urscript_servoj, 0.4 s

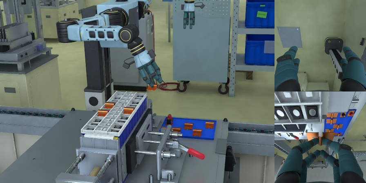R joints 91 123 -90 114 -86 63 82, 350 -556 259, 48 -1 -88, 2 100 0, 6, tips 19 -10 130, 19 12 130, -19 5 130, -19 -6 130. L joints -5 108 19 121 112 -92 125, 370 342 337, 0 0 -100, 0 -100 0, 112, tips 19 66 131, 19 -66 131, -19 -66 131, -19 66 131. Torso joints 821. Base. Camera 666 -2009 734, -25 91 -33, 97 25 -3
servoj([1.5939, 2.1406, -1.5659, 1.9979, -1.5053, 1.1027, 1.4292]) # right
rq_move(241) # right
set_thumb([0.019, -0.010, 0.130]) # right
set_index([0.019, 0.012, 0.130]) # right
set_middle([-0.019, 0.005, 0.130]) # right
set_ring([-0.019, -0.006, 0.130]) # right
servoj([-0.0860, 1.8815, 0.3234, 2.1067, 1.9565, -1.6048, 2.1783]) # left
rq_move(0) # left
set_thumb([0.019, 0.066, 0.131]) # left
set_index([0.019, -0.066, 0.131]) # left
set_middle([-0.019, -0.066, 0.131]) # left
set_ring([-0.019, 0.066, 0.131]) # left
set_torso([0.821])
set_base([0.000, 0.000, 0.0000])

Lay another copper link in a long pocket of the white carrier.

servoj([1.6441, 2.3758, -1.5595, 1.9199, -1.3805, 1.2071, 1.0865]) # right
rq_move(255) # right
set_thumb([0.019, -0.003, 0.127]) # right
set_index([0.019, 0.001, 0.126]) # right
set_middle([-0.019, -0.007, 0.124]) # right
set_ring([-0.019, 0.005, 0.125]) # right
servoj([-0.0895, 1.8776, 0.3184, 2.1106, 1.9482, -1.5986, 2.1797]) # left
set_torso([0.824])
set_base([0.000, 0.000, 0.0001])
